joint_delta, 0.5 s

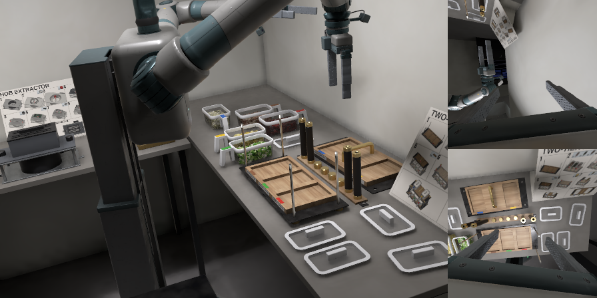R joints 126 11 -123 95 -54 66 -114, 585 -12 363, 0 0 -100, 0 -100 0, 128. L joints 22 97 -17 127 -7 12 -70, 561 319 545, 69 -72 -6, 72 69 -9, 128. Torso joints 791. Base. Camera 181 -1426 820, 2 92 -39, 99 -8 -12

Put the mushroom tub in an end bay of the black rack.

R499500499502498498501500 L645371354503773159849500 T502
